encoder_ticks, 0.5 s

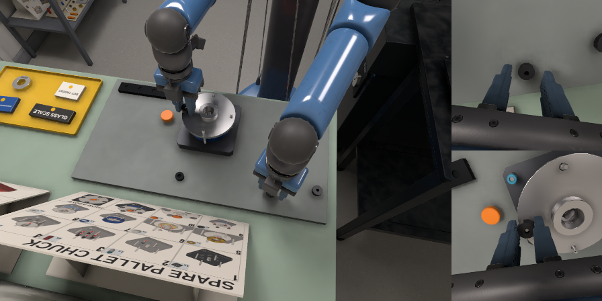R joints -5 9 97 0 -105 5, 488 -183 98, 0 0 -100, 1 100 0, 22. L joints -15 36 45 0 -82 0, 616 75 49, 0 0 -100, 26 97 0, 41. Torso joints 811. Base. Camera 853 40 659, -44 -14 -89, -29 96 -1
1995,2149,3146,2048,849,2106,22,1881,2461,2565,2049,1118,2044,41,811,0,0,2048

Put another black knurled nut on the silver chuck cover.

1995,2150,3145,2048,849,2266,11,1881,2462,2564,2049,1118,2044,41,811,0,0,2048
